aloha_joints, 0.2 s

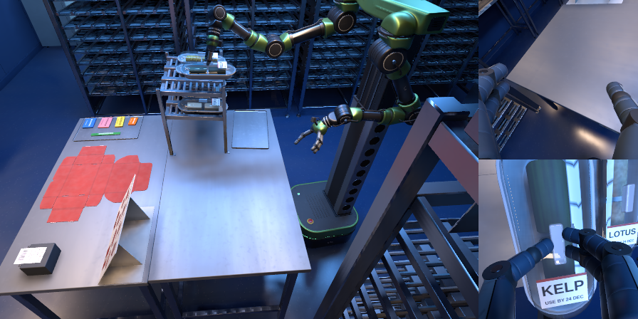R joints 2 66 62 32 -107 105, 799 -213 586, 23 -17 -96, -15 -98 14, 10, tips 0 -14 144, 12 13 146, -12 13 146. L joints -6 -44 141 11 -45 81, 380 248 324, 73 46 -51, 32 -88 -34, 116, tips 0 68 146, 12 -66 147, -12 -66 147. Torso joints 833. Base. Camera 912 1271 1289, -13 -71 -69, -98 19 0
[-0.113, -0.763, 2.453, 0.185, -0.786, 1.417, 0.92, 0.000, 0.068, 0.146, 0.012, -0.066, 0.147, -0.012, -0.066, 0.147, 0.034, 1.145, 1.075, 0.556, -1.862, 1.840, 0.08, 0.000, -0.014, 0.144, 0.012, 0.013, 0.146, -0.012, 0.013, 0.146, 0.833, 0.000, 0.000, 0.000]

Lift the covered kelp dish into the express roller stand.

[-0.113, -0.763, 2.453, 0.185, -0.785, 1.418, 0.92, 0.000, 0.067, 0.146, 0.012, -0.066, 0.146, -0.012, -0.066, 0.147, 0.048, 1.177, 0.921, 0.551, -1.746, 1.753, 0.00, 0.000, 0.010, 0.132, 0.012, -0.009, 0.135, -0.012, -0.008, 0.136, 0.833, 0.000, 0.000, 0.000]
